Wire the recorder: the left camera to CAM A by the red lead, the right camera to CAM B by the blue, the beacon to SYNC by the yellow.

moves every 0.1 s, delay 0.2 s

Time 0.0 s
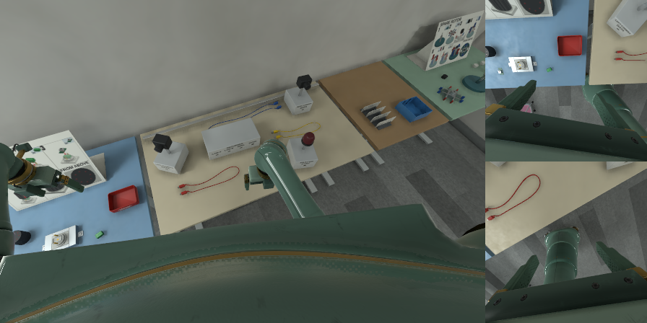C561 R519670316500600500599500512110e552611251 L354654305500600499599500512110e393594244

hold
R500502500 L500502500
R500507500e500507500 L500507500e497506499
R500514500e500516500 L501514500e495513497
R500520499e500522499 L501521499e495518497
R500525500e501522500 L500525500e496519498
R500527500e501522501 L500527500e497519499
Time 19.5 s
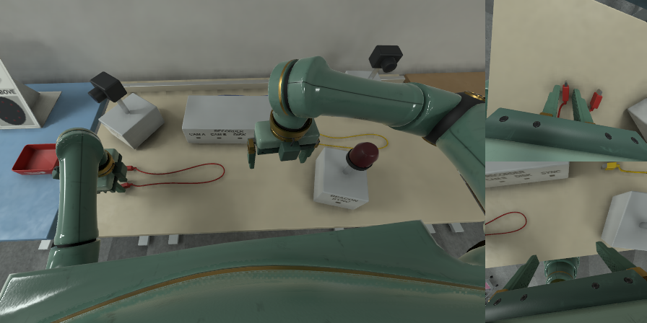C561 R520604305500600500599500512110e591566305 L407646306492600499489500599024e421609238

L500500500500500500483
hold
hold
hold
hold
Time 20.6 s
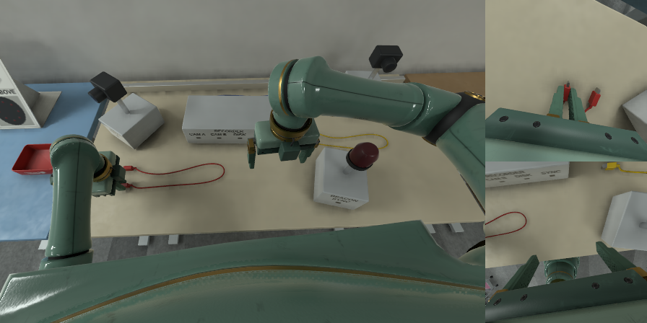C561 R520604305500600500599500512110e591566305 L407645306491599511489488599011e418609233

L501499497519500502500
L500500497519500502500e493492460
L500501498519500502500
L500501498519500502500
L500500498520500503500
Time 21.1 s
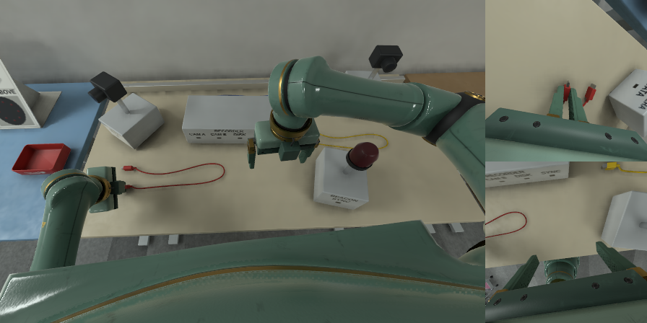C561 R520604305500600500599500512110e591566306 L407645305487589543490456589011e414606212

L500500498519500503500
L500500498518500502500e507491473
L500500497515499502500
L500500497511500501500
L500500499507500501500
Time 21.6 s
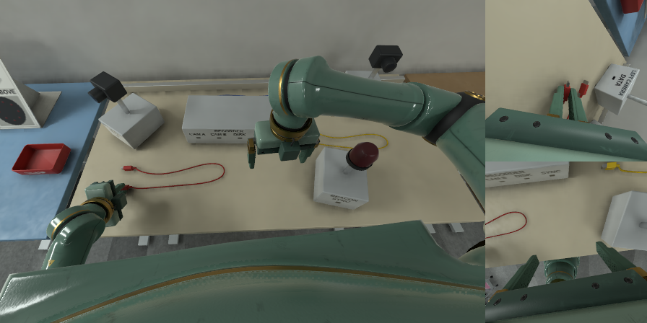C561 R520604305500600500599500512110e591566306 L407646305484570570492429570011e416602196

L500500500
hold
hold
L500499501500500499514
L499497502500500499507
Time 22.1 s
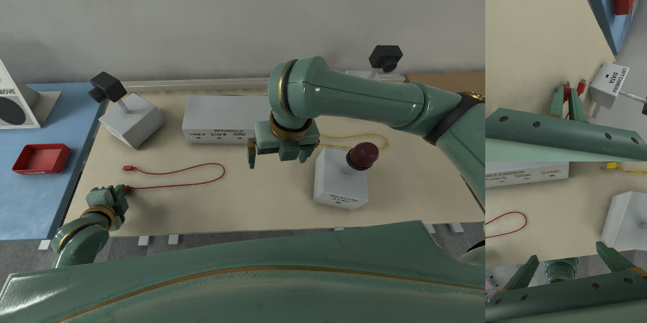C561 R520604305500600500599500512110e591566306 L407646304483564575493423563011e419600191

L500501498
L500501498498500500500
L500500499496500500500
L500501498492500499500
L501501497489500499500e490501510
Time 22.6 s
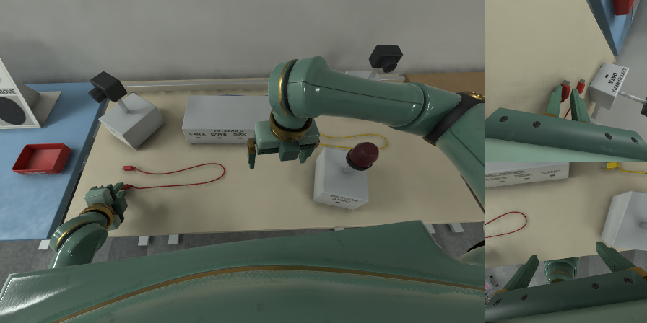C561 R520604305500600500599500512110e591566306 L407645305484565574492424564018e419600192

L501501496487500499500
L501502495485500498500
L501502496484500498500
L501501497484500498500
L501502497486500498500
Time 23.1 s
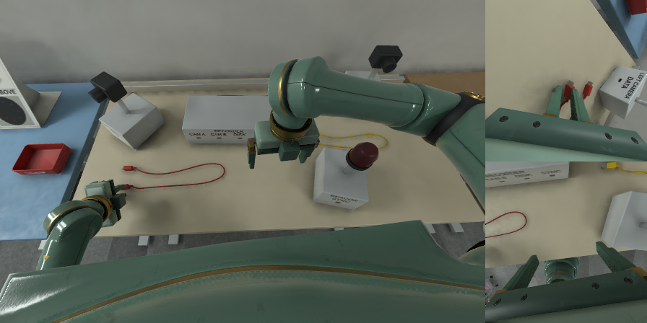C561 R520604306500600500599500512110e591566306 L408646303485580558491440580018e415602197

L501502498491500499500
hold
hold
hold
L500501499497500500506
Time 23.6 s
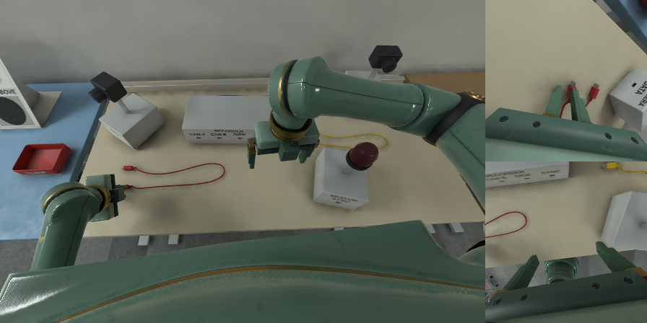C561 R520604306500600500599500512110e591566306 L408646302487588545490454588019e414605206

L499499498494500501500
L499497499491499503500
L499496500488499505500e504507524
L500496503486498506500
L500496506485498506500
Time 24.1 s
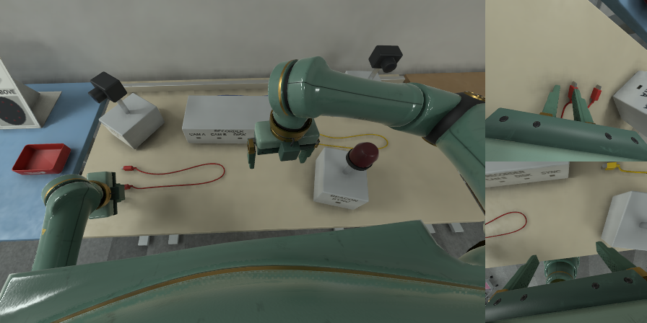C561 R520604305500600500599500512110e591566306 L408645301484592535490463592024e415606209

L501497507485498506500
L501498506485498507500
L500499503486497506500
L499499499487496505500
L499500498490497504500
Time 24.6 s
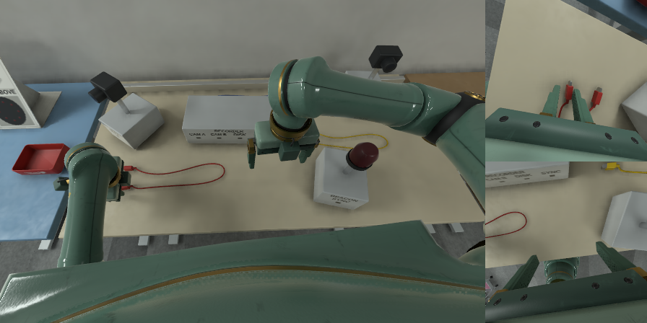C561 R520604305500600500599500512110e591566306 L408644304472596510490487599024e423610228

L500500498493498503500
L500500499496499502500
hold
L500501499
hold
